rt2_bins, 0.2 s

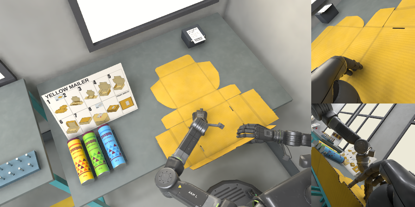R 332 -73 879, 43 59 -69, 41 55 73, 66, tips 18 3 124, 21 84 126, 4 85 125, -12 85 122, -28 87 109. L 514 36 798, -8 -11 -99, -85 53 1, 96, tips 16 12 123, 21 -106 124, 3 -113 124, -13 -107 122, -28 -104 102. Base. Camera 94 471 2112, 44 -17 -88, -43 -90 -4

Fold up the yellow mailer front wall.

0 146 130 127 109 144 114 122 127 129 128 128 128 128 128 128 128 128 128 128 128 128 128 128 128 128 128 128 128 0 128 128 128 128 128 128 128 130 128 128 128 128 128 128 128 128 128 128
